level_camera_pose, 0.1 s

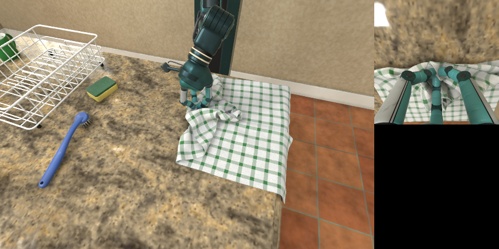R 11 459 440, 0 100 0, 78 0 62, 3, tips 0 -9 150, 10 6 152, -8 5 152. Camera 498, -3 79 61, 100 4 0
R503615360500600500578500562003t500500500i500500500m500500500

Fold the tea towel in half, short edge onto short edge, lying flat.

R501619360500600500579500562031t500524484i466480470m533481470
